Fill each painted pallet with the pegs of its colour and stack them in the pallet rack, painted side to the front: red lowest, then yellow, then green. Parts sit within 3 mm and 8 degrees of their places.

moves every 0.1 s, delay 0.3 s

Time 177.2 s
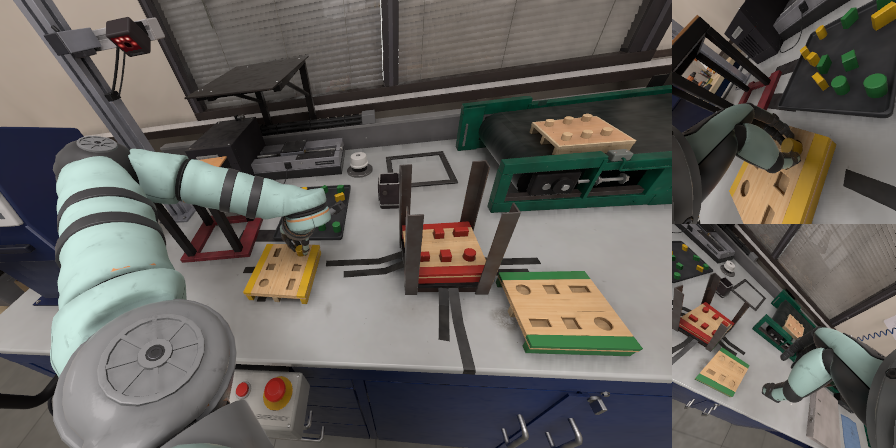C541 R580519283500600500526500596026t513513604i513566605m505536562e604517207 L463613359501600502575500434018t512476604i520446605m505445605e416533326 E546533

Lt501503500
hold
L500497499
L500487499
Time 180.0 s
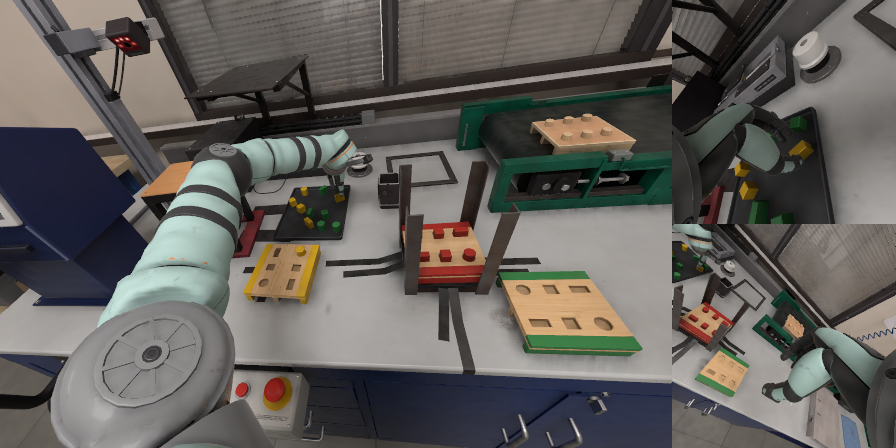C541 R580519283500600500526500596026t513513604i513566605m505536562e604517207 L487613418500600500535500406026t513480604i520441605m505442605e448547340 E546533

L500502498t500498500i500505500m500504500
Lt500497500i500505500
Lt500495500m500504500
L499496498t500499500m500501500
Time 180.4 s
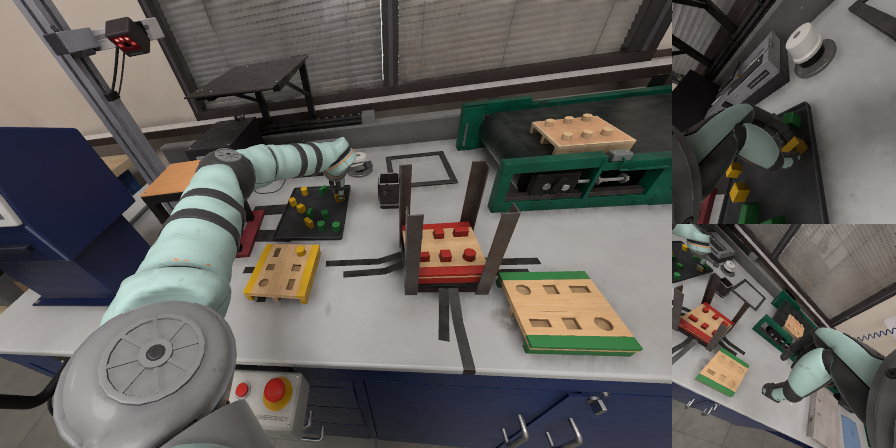C542 R580519283500600500526500596026t513513604i513566605m505536562e604517207 L487618418500600500534500406017t513476604i520446605m505446605e448549340 E546533

L499485498t500494499i499504499m500502499
L499472497500499500500t501489497i499506498m500504498
L498463491500494500500t501487495m500505497
L495461482500489500500t501487495i499508497m500507497
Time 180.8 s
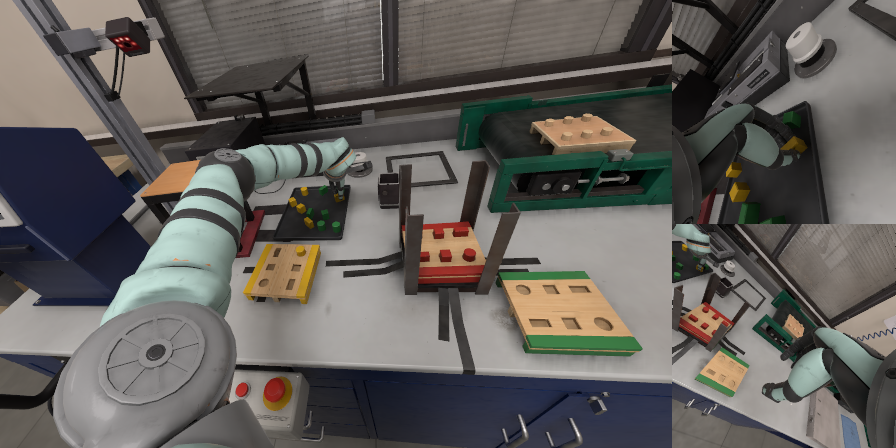C542 R580519283500600500526500596026t513513604i513566605m505536562e604517207 L487617418500600500534500406011t513474605i520450606m505449605e448549340 E546533

L489474464500485500500t501488496
L483490447500482500500
L480497440500480500500
L480498439499480500500
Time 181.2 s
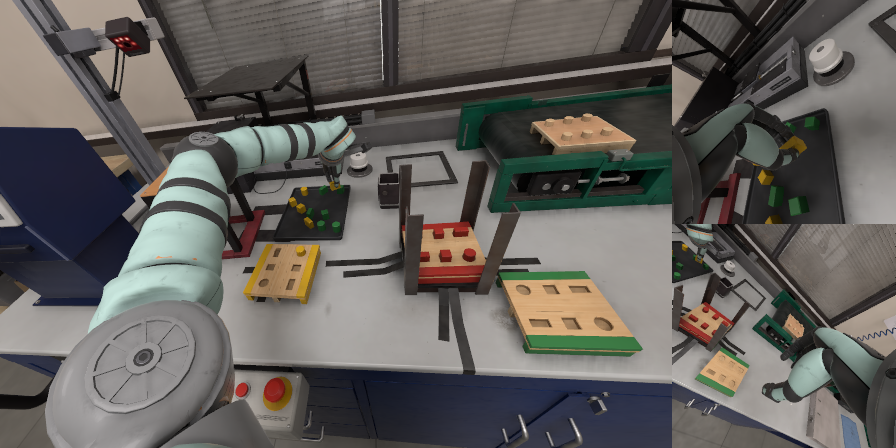C542 R580519283500600500526500596026t513513604i513566605m505536562e604517207 L485603412500600500544500410008t513472604i520451605m505450604e444541339 E546533

L480499439498480501500
L480499439498480501500
L481499439499480501500
L480499439499479501500
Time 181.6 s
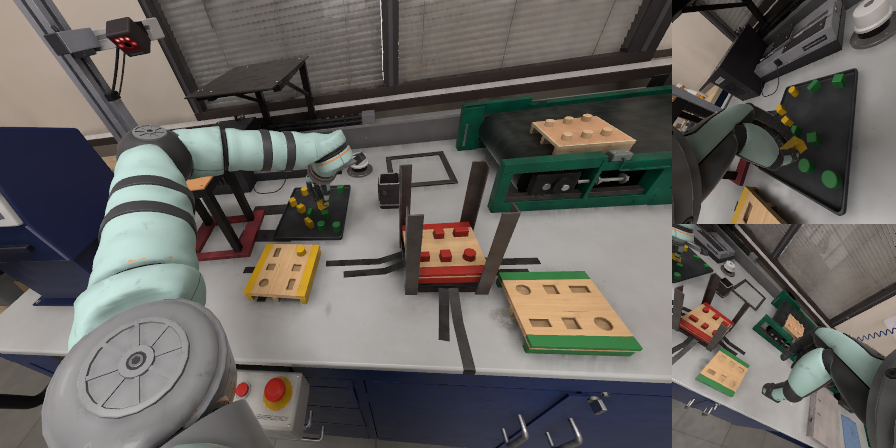C541 R580519283500600500526500596026t513513604i513566605m505536562e604517207 L476602387501600502568501427008t513472604i520452605m505451604e431535334 E546533

L480498439498479500500
L480499440498479500500
L481500443498479501500
L484503449498481501500
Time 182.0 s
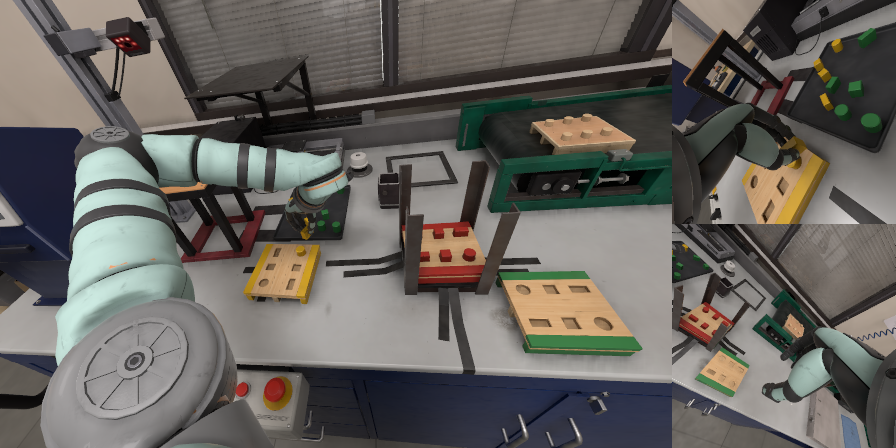C541 R580519283500600500526500596026t513513604i513566605m505536562e604517207 L467602361501600502587500451008t513472604i520452605m505451604e422532329 E546533

L490510467499487501500
L495515485499492501500t502487496i498507498m499506498
L498511495
L500503498499499500500
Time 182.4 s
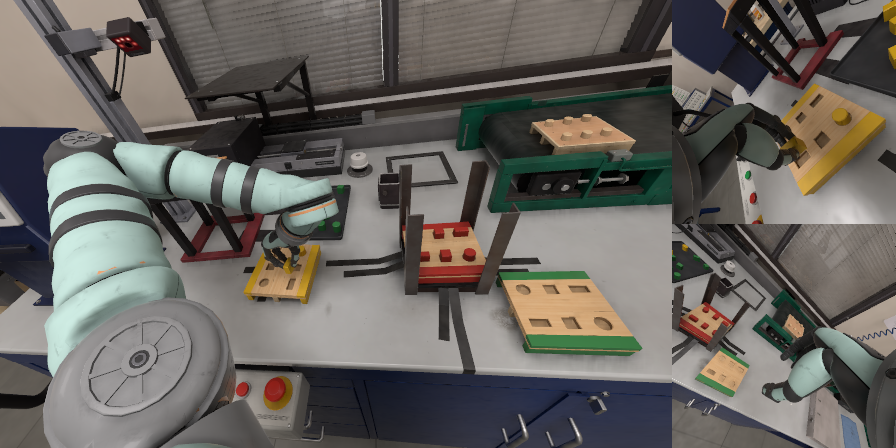C541 R580519283500600500526500596026t513513604i513566605m505536562e604517207 L460604338500600501597500477008t513472604i520452605m505451604e416531325 E546533

hold
hold
L498502499501499499500
L498507499502499499500
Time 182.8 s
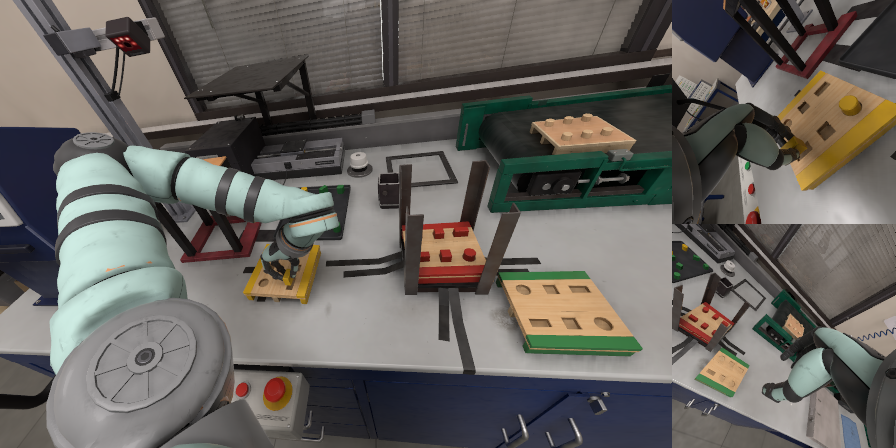C542 R580519283500600499526500596026t513513604i513566605m505536562e604517207 L459608336500600500598500482008t513472604i520451606m505451605e417532326 E546533

L498507499502500500500
L499505499
L500504499
L500504498
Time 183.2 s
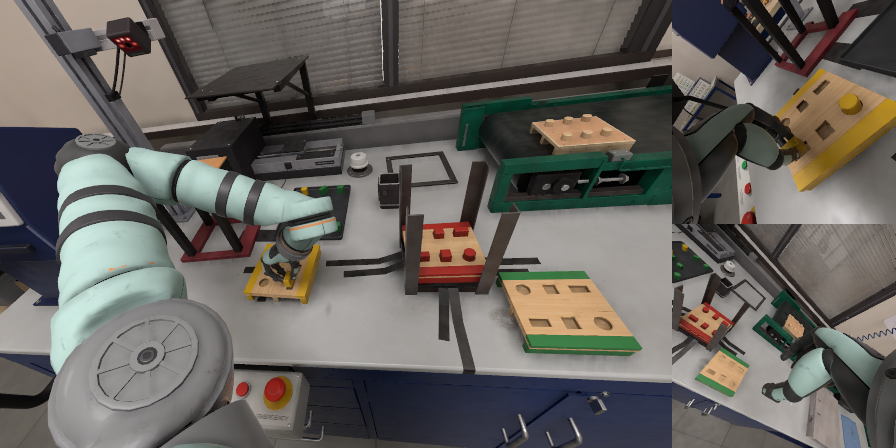C541 R580519283500600500526500596026t513513604i513566605m505536562e604517207 L459610336501600502599500483008t513472604i520451606m505451605e417532326 E546533

L500502498
Lt501488496m500505498
hold
hold
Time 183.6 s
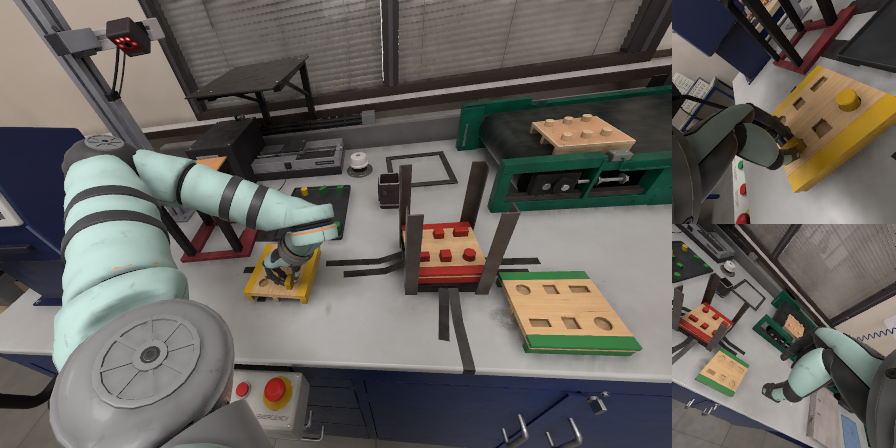C541 R580519283500600500526500596026t513513604i513566605m505536562e604517207 L458613336500600502598500483008t513472604i520451606m505451605e418533327 E546533

Lt500494498i500503499m500502499
Lt501500500i500501500m499500500
Lt500501500i500499500m500499500
Lt500501500i500498500m500498500
Lt500502500i500498500m500498500
Lt500502500i500497500m500497500
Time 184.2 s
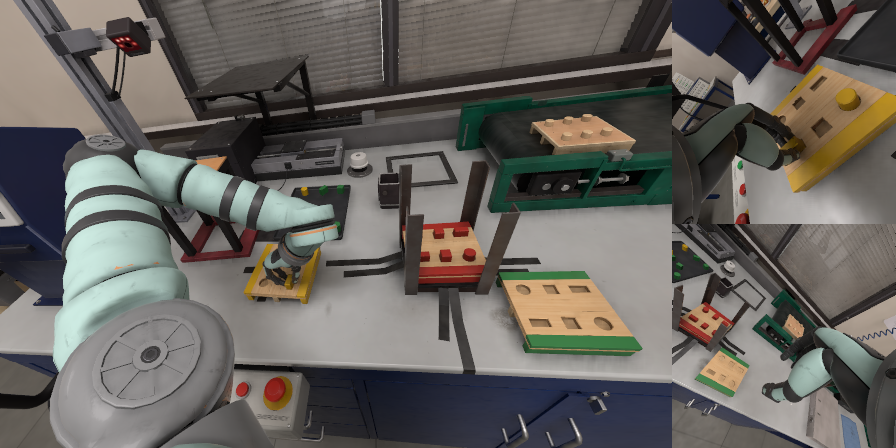C541 R580519283500600500526500596026t513513604i513566605m505536562e604517207 L458613336500600502598500483010t513473604i520451606m505450605e418533327 E546533

Lt500508500i500490500m500492500
Li500490500m501491500
hold
hold
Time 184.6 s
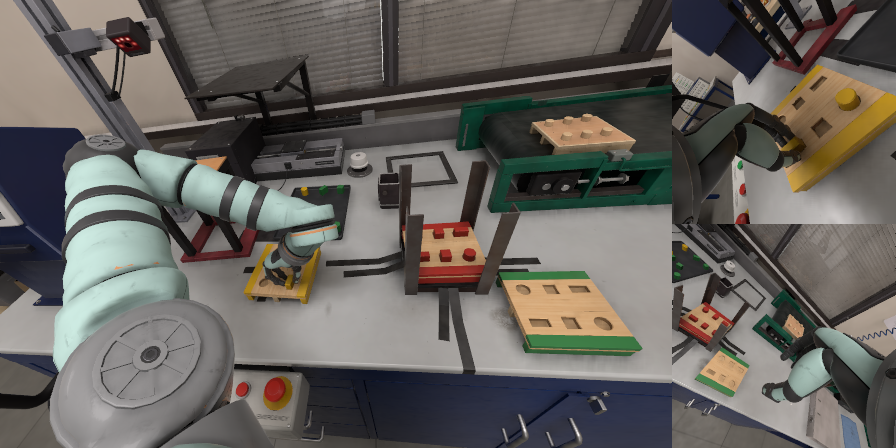C541 R580519283500600500526500596026t513513604i513566605m505536562e604517207 L458613336500600502598500483014t513475604i520448606m504448605e418533327 E546533

hold
Lm500499500
L500492499
L500479499501501500500t500501500
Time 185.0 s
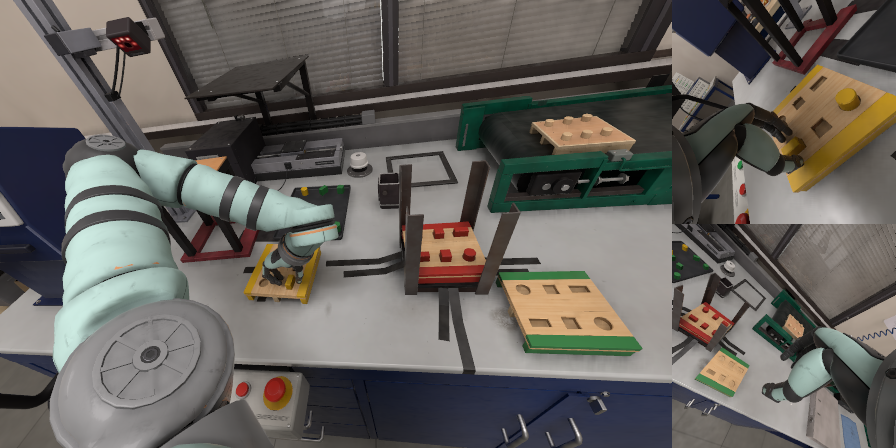C541 R580519283500600500526500596026t513513604i513566605m505536562e604517207 L458613336500600502598500483030t513482604i520439606m505439605e418533327 E546533

L499473508501504500500
L499476525500508500500
L498484542500511500500
L498492554500513500500
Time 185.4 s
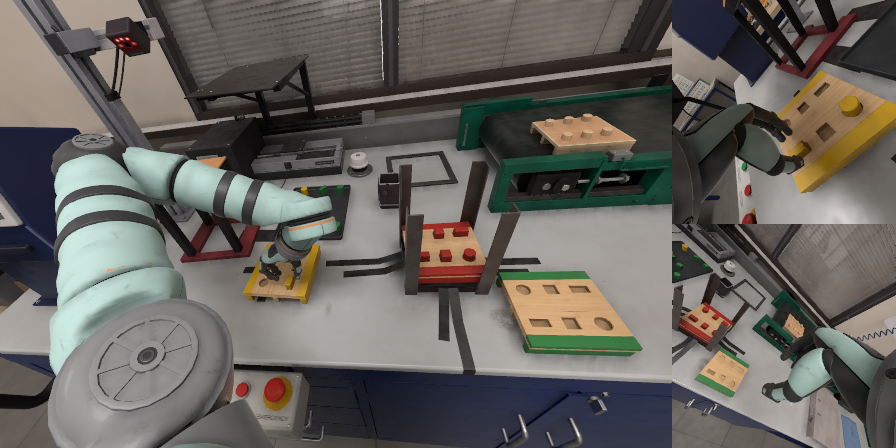C541 R580519283500600500526500596026t513513604i513566605m505536562e604517207 L458607337501600503598500481031t513483604i520438606m505438605e417532326 E546533

L497497560500514500500
L497499562501514500500
L498498562501515500500
L498498562501515501500e517503512
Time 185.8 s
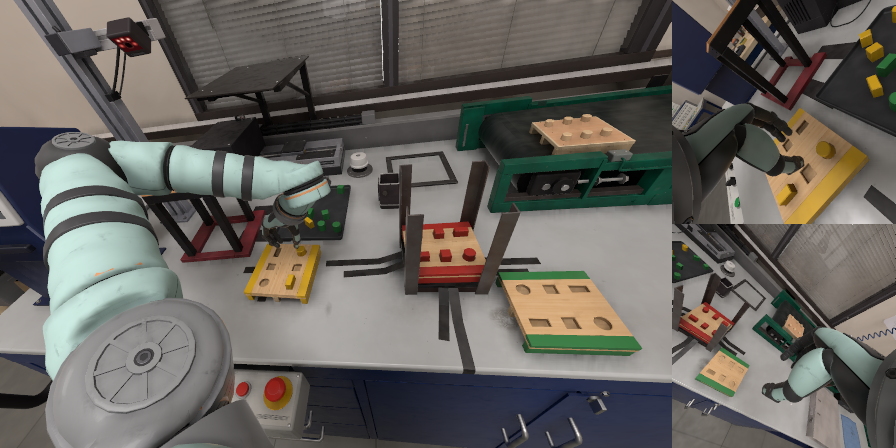C541 R580519283500600500526500596026t513513604i513566605m505536562e604517207 L458602357501600501594499465032t513483604i520438606m505438605e415531324 E546533

L497498562501515501500
L498497562501515500500
L498504555501514500500
L498513544502512500500
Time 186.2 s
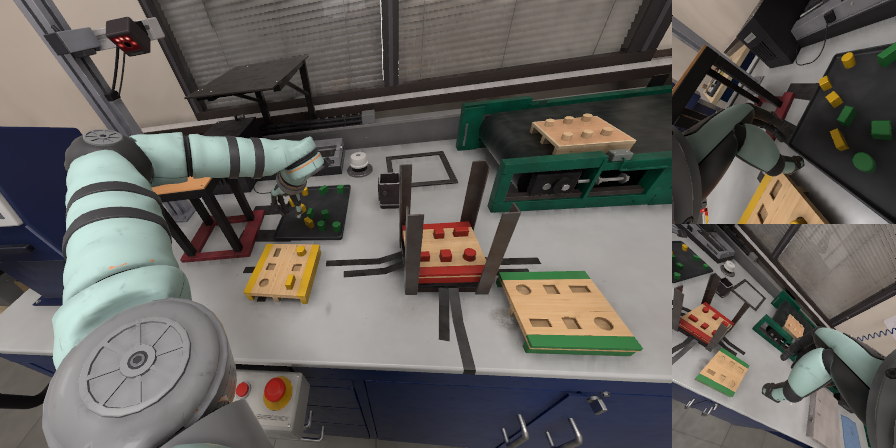C542 R580519283500600500526500596026t513513604i513566605m505536562e604517207 L457602385500600500584499445032t513483604i520438606m505438605e420532328 E546533

L498519529502508500500
L499522512502505500500
L500518502
L500508499
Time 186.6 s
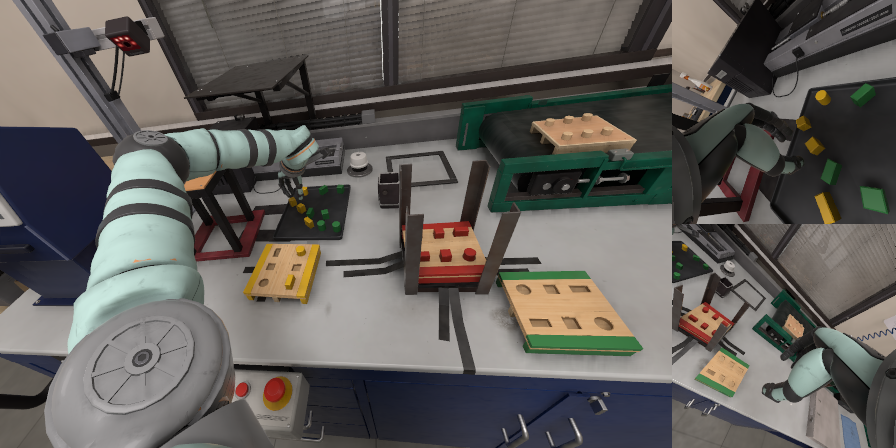C542 R580519283500600500526500596026t513513604i513566605m505536562e604517207 L456606407500600499572499431032t513483604i520438606m505438605e429536333 E546533

hold
L501498498
hold
L501501499500499500500t500495500i500507499m500505500
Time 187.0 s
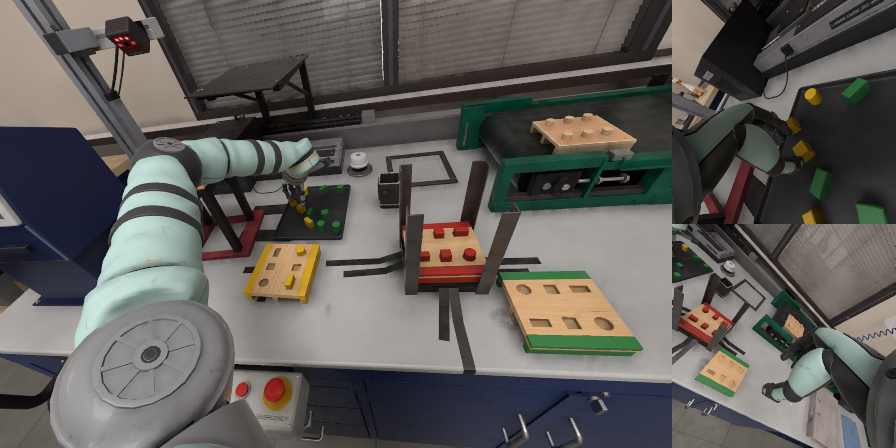C542 R580519283500600500526500596026t513513604i513566605m505536562e604517207 L456613409500600500570500429032t513483604i520438606m505438605e431540335 E546533

L501508499500498500500
L501511499500498500500i500506500m500505500
L500508499t500496500i500504500m500505500
L500504499t500496500i500503500m500505500
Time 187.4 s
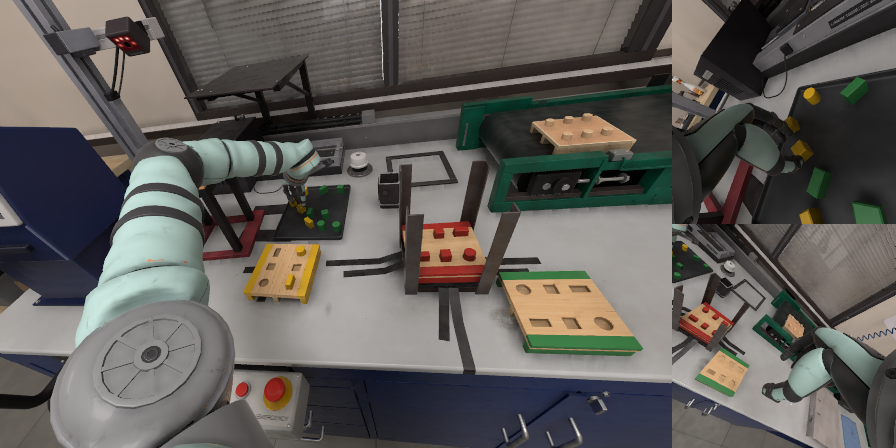C542 R580519283500600500526500596026t513513604i513566605m505536562e604517207 L456614409500600500571500429027t513481604i520442605m505441605e432540336 E546533

hold
Lt500499500m500501500
Lt500494498i499503499m500502498
L500492499t501489496i499506498m500505497
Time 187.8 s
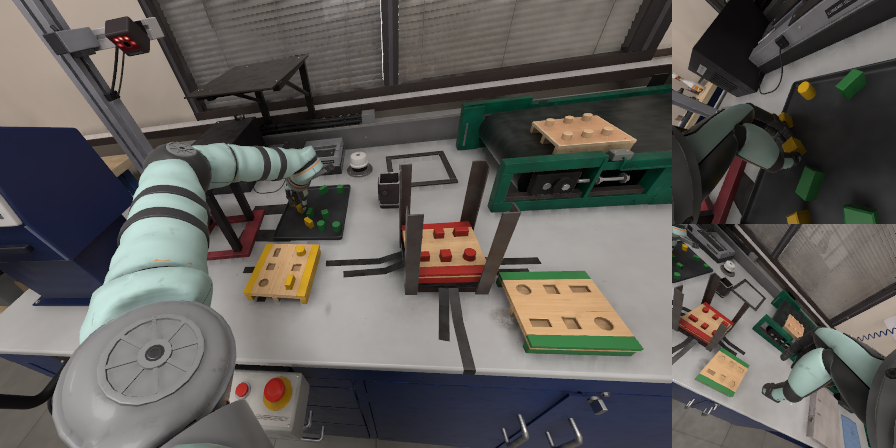C542 R580519283500600500526500596026t513513604i513566605m505536562e604517207 L456618409500600500572500430017t513477605i520447605m505447605e433542336 E546533

L500482499t501488496i499506498
L500470496500498500500i499507498m500505498
L500461492500495500500
L501465480500492500500
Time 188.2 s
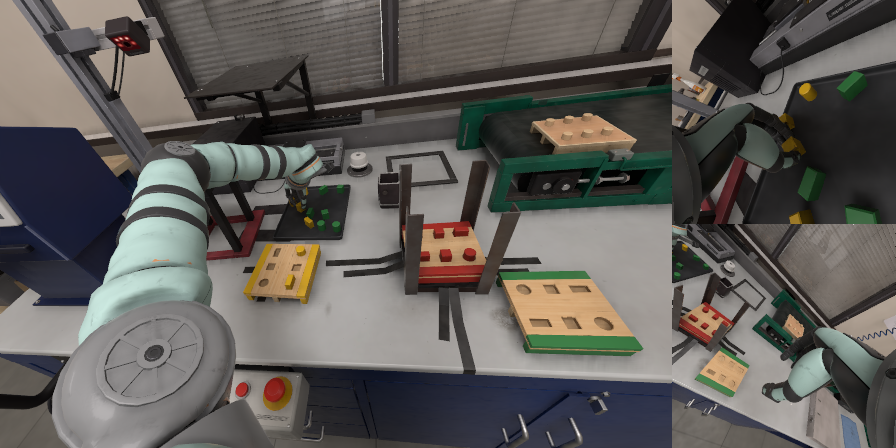C542 R580519283500600500526500596026t513513604i513566605m505536562e604517207 L456616410500600500572500430015t513475604i520448605m506447604e433542336 E546533

L503481461500490500500
L504493448500487500500
L505498443499486500500
L505499442499486500500
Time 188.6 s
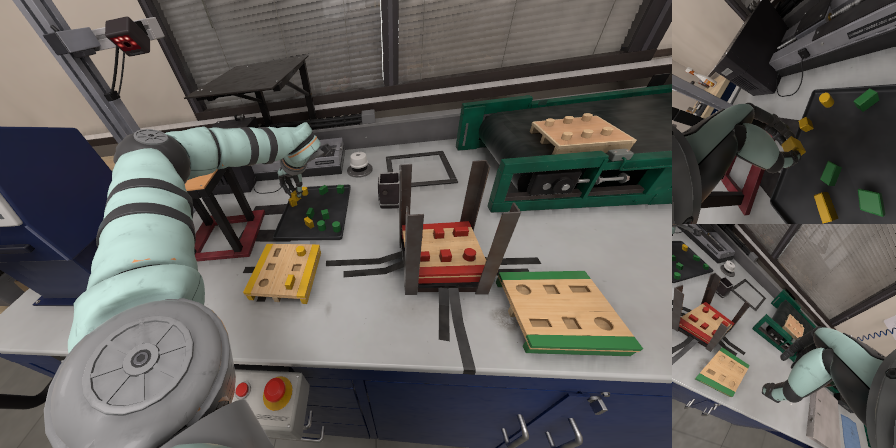C542 R580519283500600500526500596026t513513604i513566605m505536562e604517207 L457602403500600500577500437014t513475604i520448605m506447604e429536334 E546533

L504499441499485501500
L504498441499485501500
L505498441498485500500
L505500445498486500500
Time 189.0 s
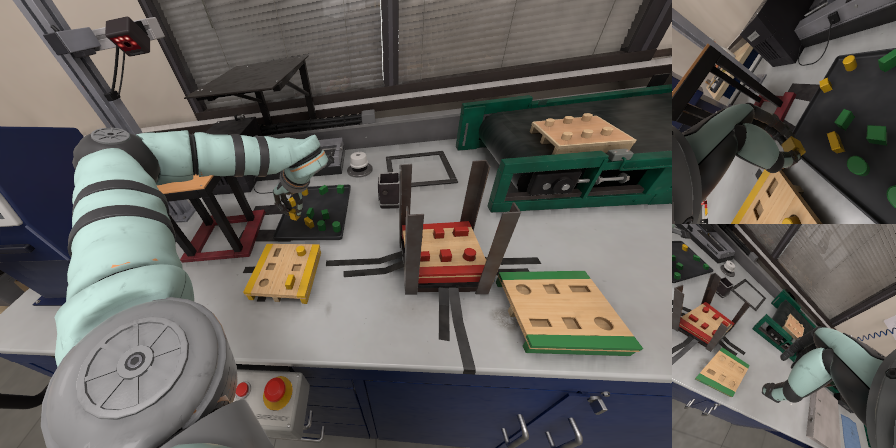C542 R580519283500600499526500596026t513513604i513566605m505536562e604517207 L459602379500600501589500454014t513475604i520448605m506447604e421532329 E546533

L503503450499487500500
L502508462499489500500
L501513481498493500500
L501513493
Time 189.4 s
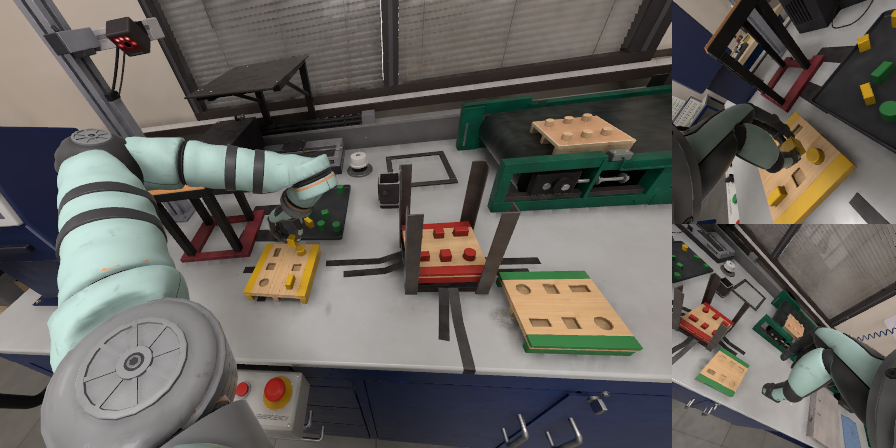C541 R580519283500600500526500596026t513513604i513566605m505536562e604517207 L460602355500600501596500474014t513475604i520448605m506447604e418531327 E546533

L501506497499499500500
hold
hold
L499502498503499499500
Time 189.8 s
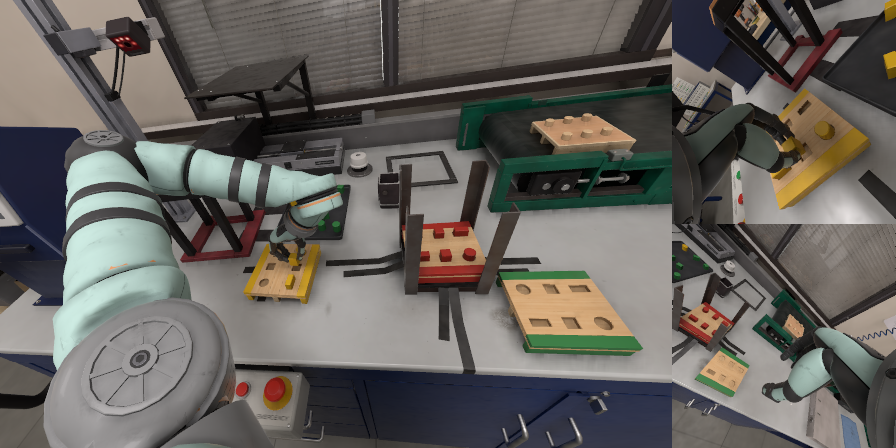C542 R580519283500600500526500596026t513513604i513566605m505536562e604517207 L461608347500600500598500482014t513475604i520448605m506447604e419532328 E546533

L498506498505498499500
L498506499
L499505499501499500500
L500505499
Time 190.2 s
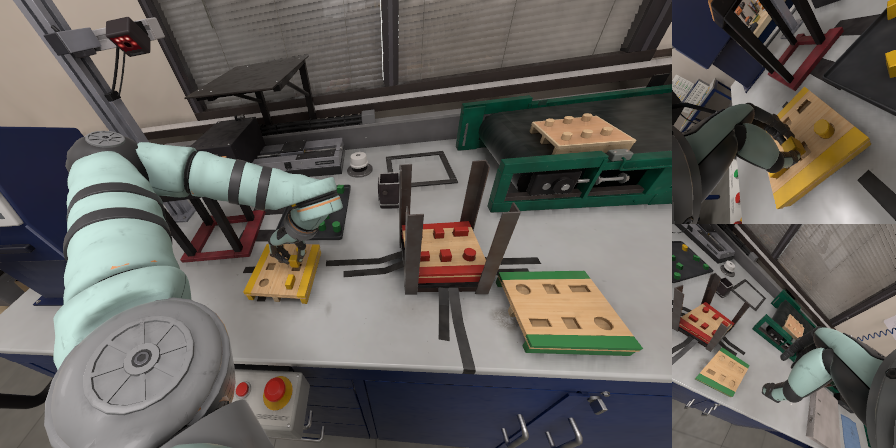C541 R580519283500600500526500596026t513513604i513566605m505536562e604517207 L461609347501600503599500483014t513475604i520448605m506447604e420533328 E546533

L500504499
L500502498
hold
hold
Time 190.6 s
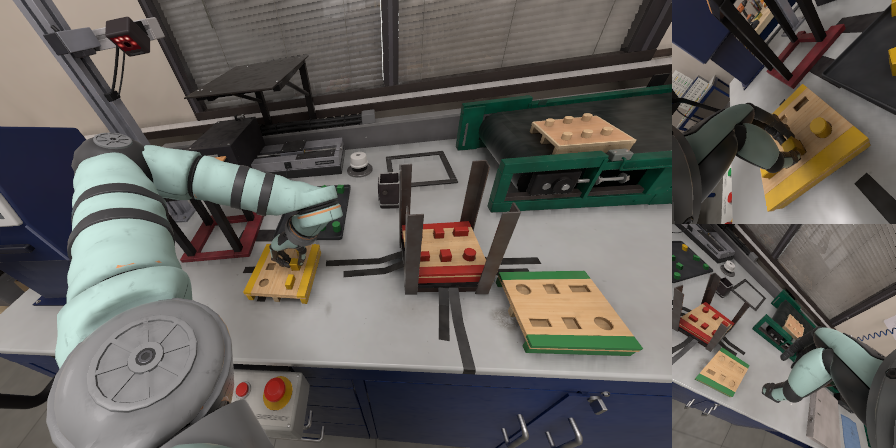C542 R580519283500600500526500596026t513513604i513566605m505536562e604517207 L460612347501600504599500485014t513475604i520448605m506447604e420533329 E546533

L500498499
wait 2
Lt500494499i500503499m499503500
Lt501500500i500501500m500501500
Lt500501500i500499500m500499500
Lt500501500i500498500m500498500
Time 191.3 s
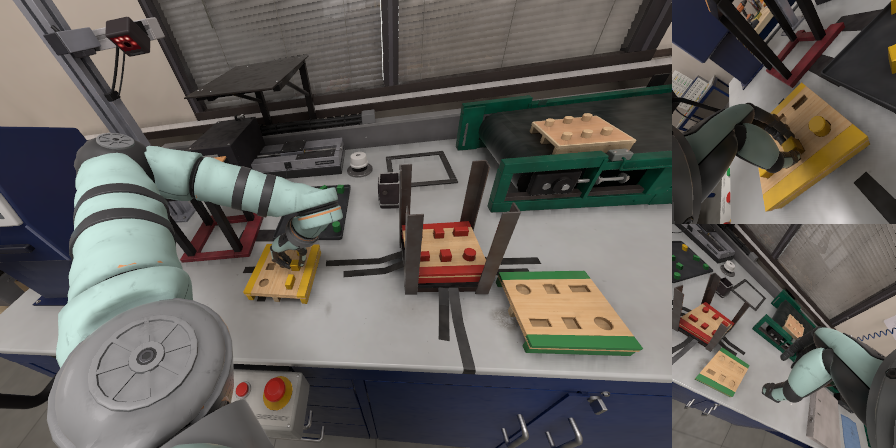C541 R580519283500600500526500596026t513513604i513566605m505536562e604517207 L460613347501600504599500485014t513475604i520448605m506447604e421534329 E546533

Lt500501500i500497500m500497500
Lt500502500i500497500m500497500
Lt500507500i500492500m500493500
Lm500493500
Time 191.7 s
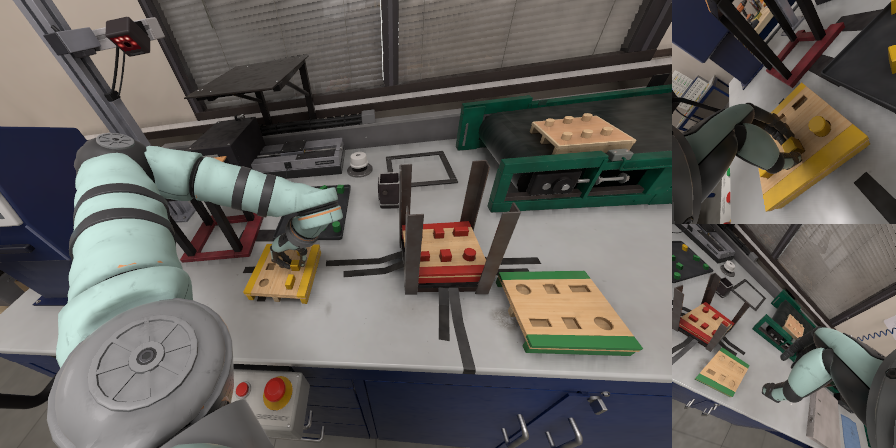C541 R580519283500600500526500596026t513513604i513566605m505536562e604517207 L460613347501600504599500485018t513477604i520446605m506446605e421534329 E546533

hold
Li500498500
Li500499500
hold
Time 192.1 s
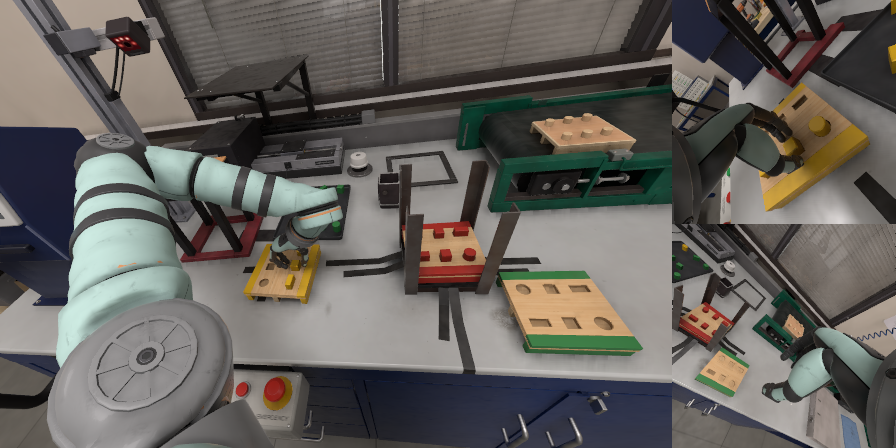C541 R580519283500600500526500596026t513513604i513566605m505536562e604517207 L460613347501600504599500485031t513483604i520439605m506438605e421534329 E546533

L500491499500501500500
L500479499500502500500
L500474508500506500500
L499476524500512500500
L498483540501517500500
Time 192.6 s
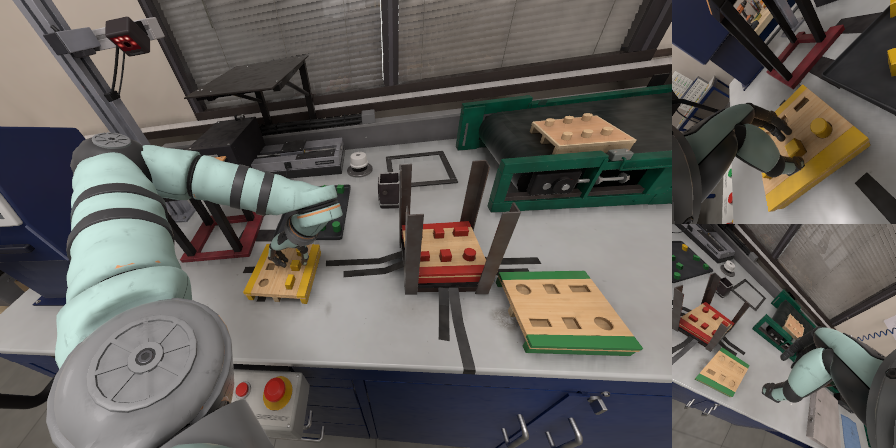C542 R580519283500600500526500596026t513513604i513566605m505536562e604517207 L460610347501600504599500484034t513484604i520437605m506437605e420533328 E546533

L497492553501519500500
L497498560500519500500t499501500
L497499562501520500500e510501507
L497498562501520500500
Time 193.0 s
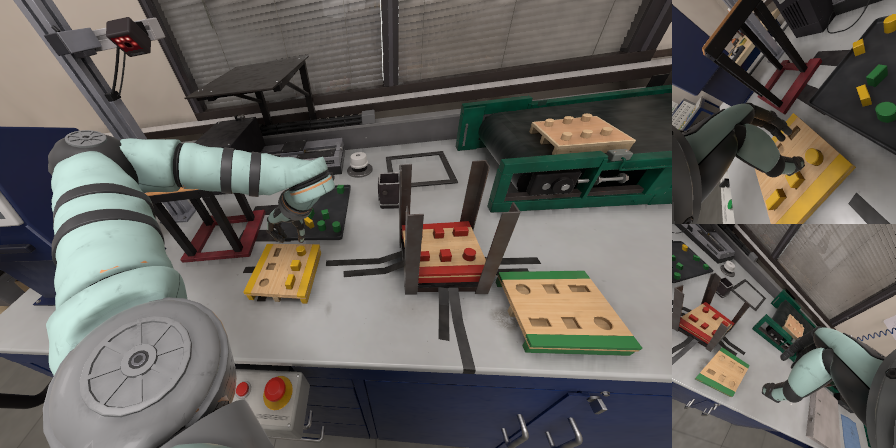C541 R580519283500600500526500596026t513513604i513566605m505536562e604517207 L460602361502600504593499465034t513484604i520437605m506437605e417531326 E546533

L497497561501520500500
L497498561501521501500
L497498561501521501500
L497498561501521501500
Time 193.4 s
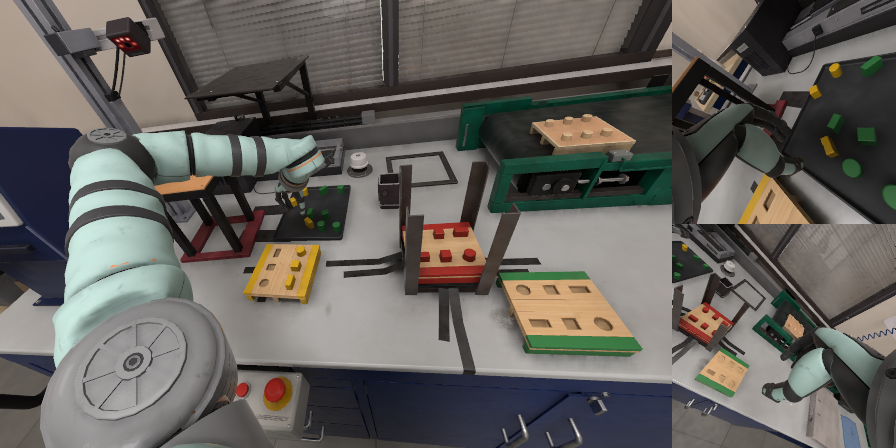C541 R580519283500600500526500596026t513513604i513566605m505536562e604517207 L459602389502600501579499439035t512485604i520437605m506437605e421532328 E546533

L497498562501521501500
L498504556501519500500
L499513544502516500500
L499520528503512501500
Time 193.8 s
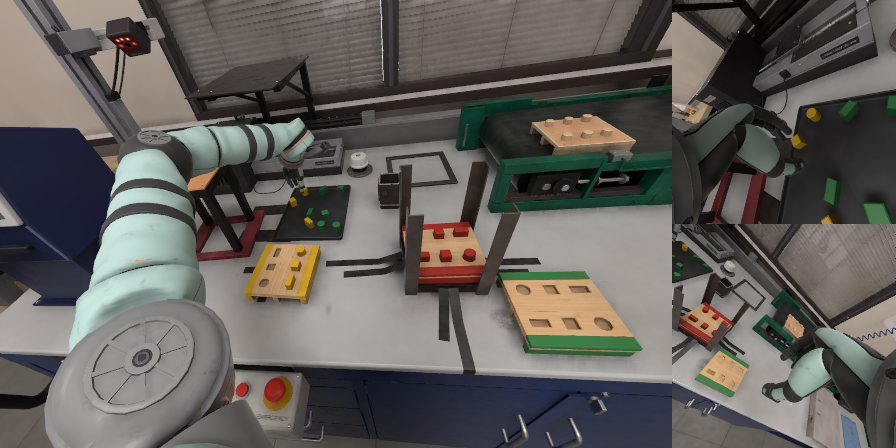C541 R580519283500600500526500596026t513513604i513566605m505536562e604517207 L458602416501600499556499417035t512485604i520437605m506437605e430536334 E546533

L499523511502507501500
L499518501502503500500
hold
hold
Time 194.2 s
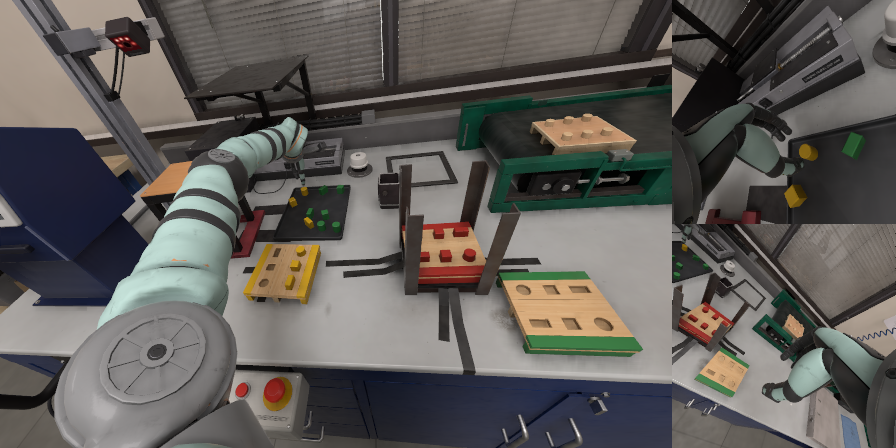C542 R580519283500600500526500596026t513513604i513566605m505536562e604517207 L457609433500600499537499407035t512485604i520437605m506437605e446549340 E546533

hold
L500499498
hold
hold
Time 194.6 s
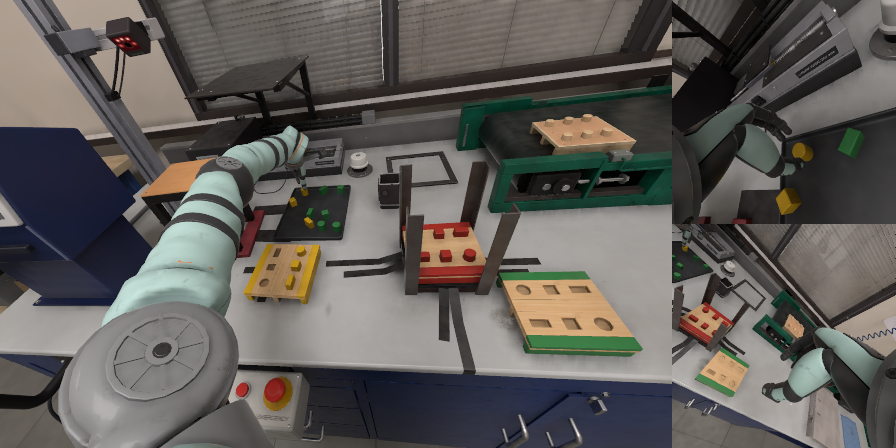C541 R580519283500600500526500596026t513513604i513566605m505536562e604517207 L457613433500600500536500407035t512485604i520437605m506437605e447552340 E546533

hold
L500497497
L501496497
hold
L500497497
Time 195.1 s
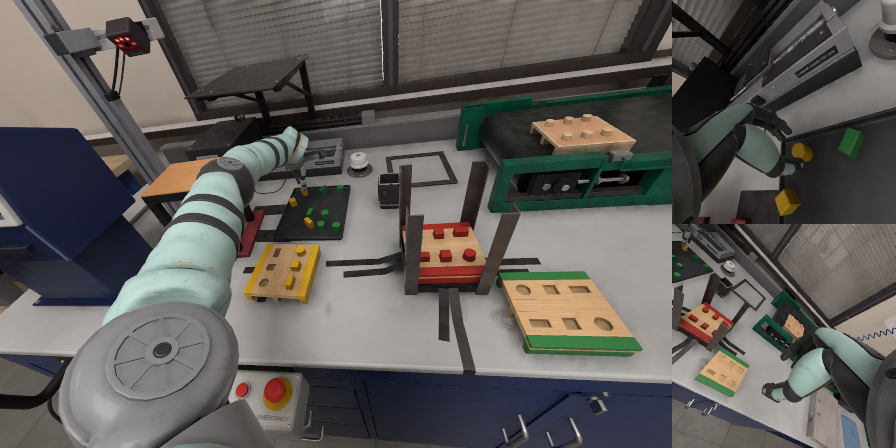C542 R580519283500600500526500596026t513513604i513566605m505536562e604517207 L457613433500600500536500407035t512485604i520437605m506437605e447553340 E546533

hold
hold
L500504497t500498500i500503500m500502500
L500510498t500492500i500508500m500508500
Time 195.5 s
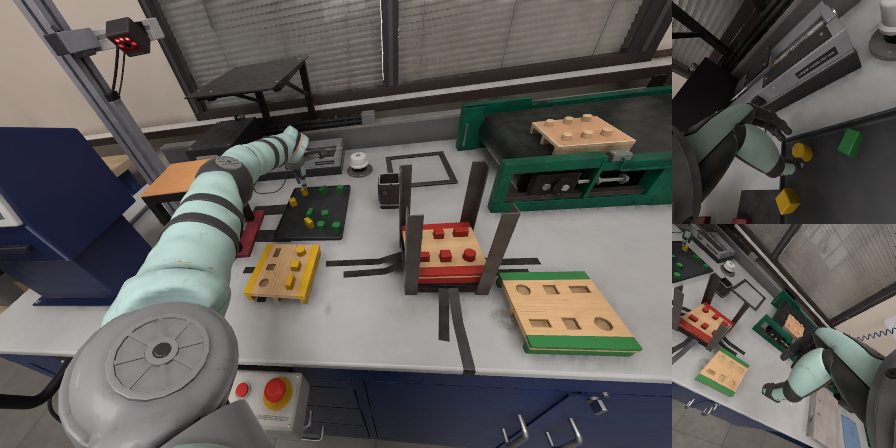C541 R580519283500600500526500596026t513513604i513566605m505536562e604517207 L457613433500600500536500407035t512485604i520437605m506437605e447552340 E546533

L500510498t500498500i500501500m500501500
L500507497t501494499i499502499m500502499
L499502497t500498500i500504500m500504500
Lt500497500i500504500m500504500
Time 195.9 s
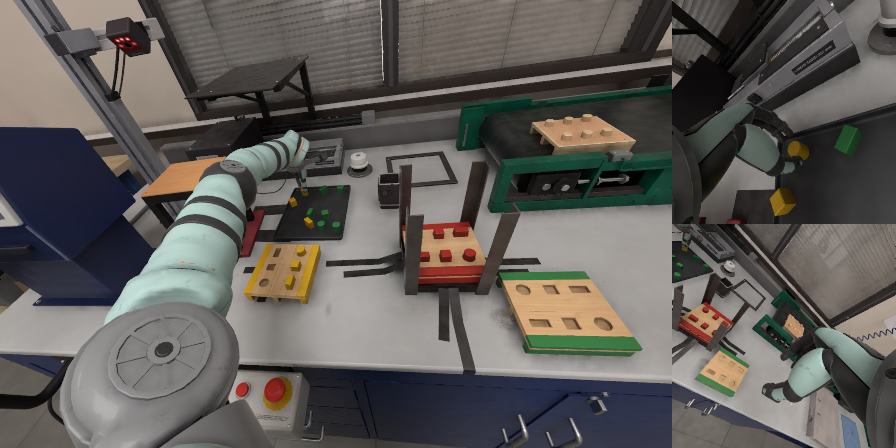C541 R580519283500600500526500596026t513513604i513566605m505536562e604517207 L457616433500600500536500407026t512481604i520442605m506442605e448554340 E546533

Lt500498501i500503501m500504501
L500496498t500497500i500503500m500503500
L500486498t500497500
L501473497500499500500
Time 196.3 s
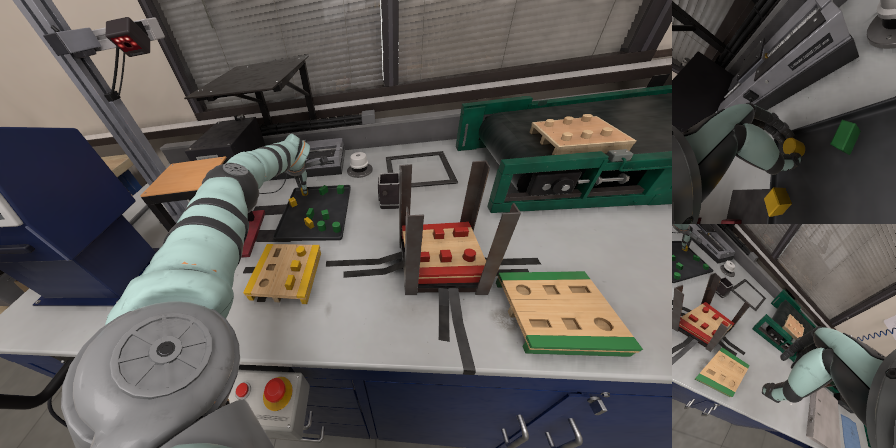C541 R580519283500600500526500596026t513513604i513566605m505536562e604517207 L457618433500600500536500407020t513478604i520445605m506445605e448555340 E546533

L499463491500494500500t501492498i499504499m499503499
L498460483500488500500t501487496i499507498m499506498
L495473464500484500500
L492489447500481500500t501488497i499508498m500506498
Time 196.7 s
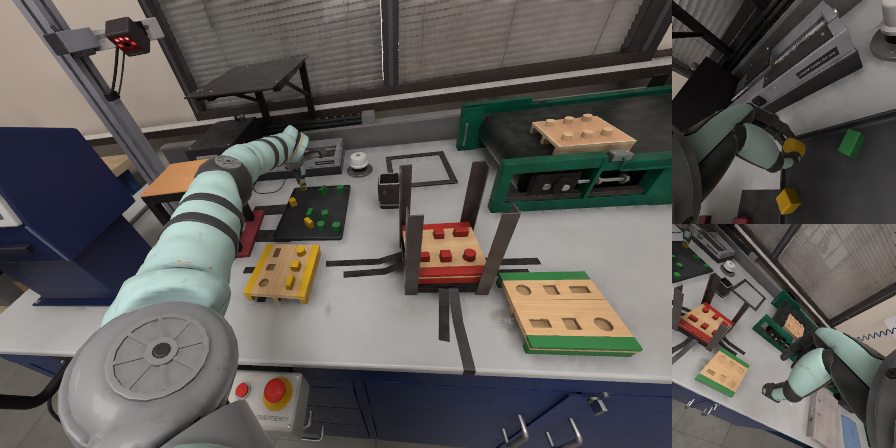C542 R580519283500600499526500596026t513513604i513566605m505536562e604517207 L457611433500600500538500407018t513477604i520446605m506446605e447552340 E546533

L491497439499480500500
L491498438499479500500
L491498438499479500500
L492499438498479500500
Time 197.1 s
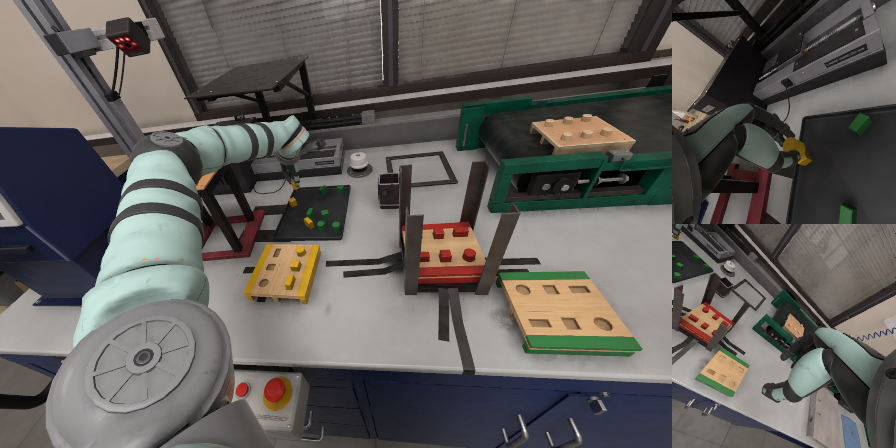C541 R580519283500600500526500596026t513513604i513566605m505536562e604517207 L455602416500600501560501420015t513475604i520447605m505448605e433538335 E546533

L492499438498479500500t501490497i499506498m500504498
L491498438498479500500
L491498439498478500500t501491497
L491499439498478500500
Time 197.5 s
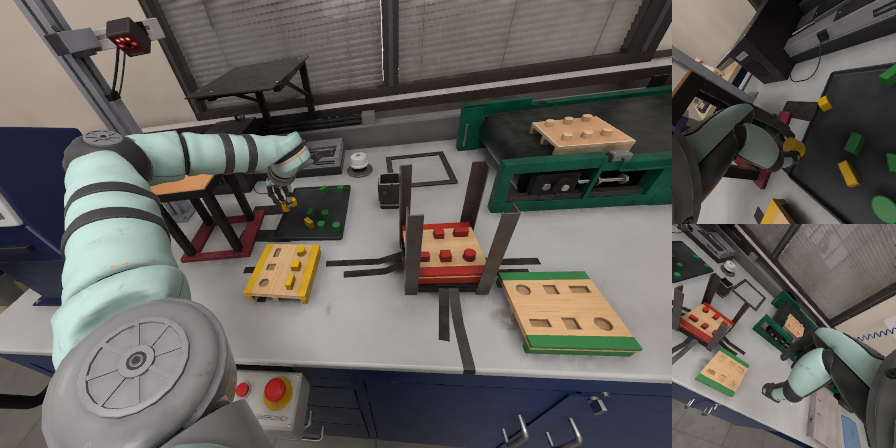C541 R580519283500600499526500596026t513513604i513566605m505536562e604517207 L451602389500600502582501442015t513475604i520447606m505448605e419532327 E546533

L491499439498478501500t501489497
L492499439498478501500t501488497i498507498
L492501443499479500500e489501489
L493504450498481500500e491504492
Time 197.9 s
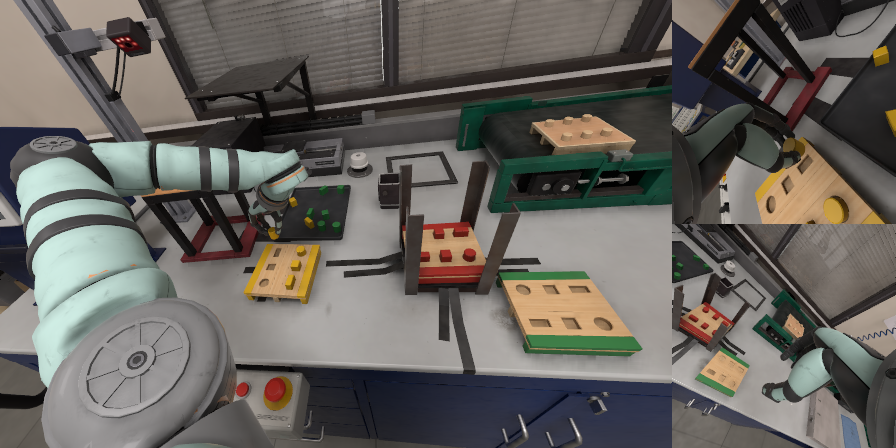C541 R580519283500600500526500596026t513513604i513566605m505536562e604517207 L447602363501600501596500471015t513475604i520447605m505448605e411530320 E546533

L496510468498486500500t501488496m500505498e499503500
L498515486499492500500
L499510495499496500500
hold
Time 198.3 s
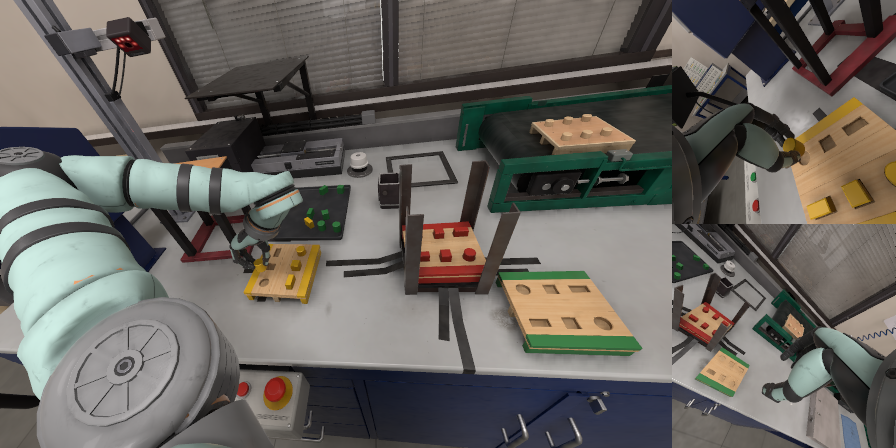C541 R580519283500600500526500596026t513513604i513566605m505536562e604517207 L443603341500600501600500500015t513475604i520447605m505448605e405530315 E546533

hold
hold
hold
L500499499
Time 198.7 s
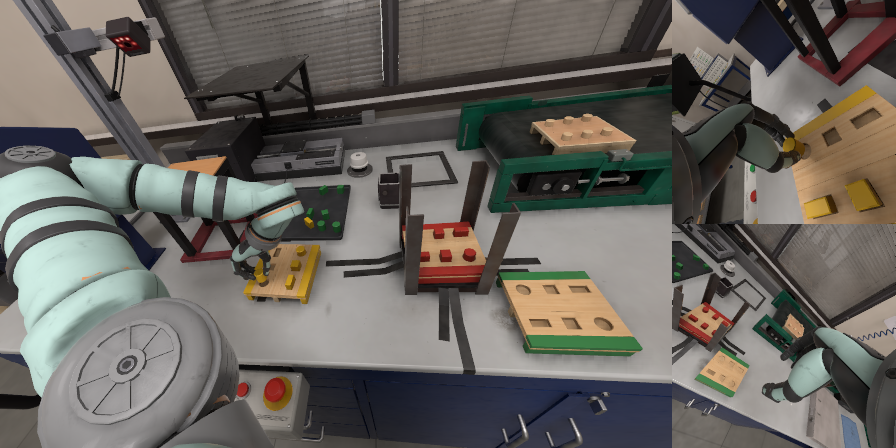C541 R580519283500600499526500596026t513513604i513566605m505536562e604517207 L443607339500600500600500505015t513475604i520447605m505448605e406530316 E546533

L500500501
hold
hold
hold
